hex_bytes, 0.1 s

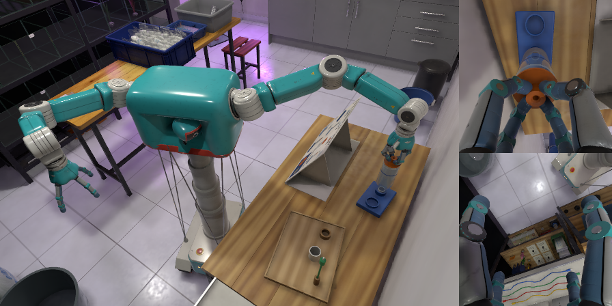R -566 728 616, 0 100 0, 96 0 -28, 126, tips 0 -73 123, 72 0 123, 0 72 123, -72 0 123. L 519 859 783, -1 100 -1, -100 -1 -1, 15, tips 0 15 121, 15 0 121, 0 -14 120, -14 0 121. Base. Camera 1083, -7 70 71, 100 10 0

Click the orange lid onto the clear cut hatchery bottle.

8008008008008008000008008008008008008008008008008008008007FE7F88137F380D7FDFFF800800800800800800800800800800800800800800800
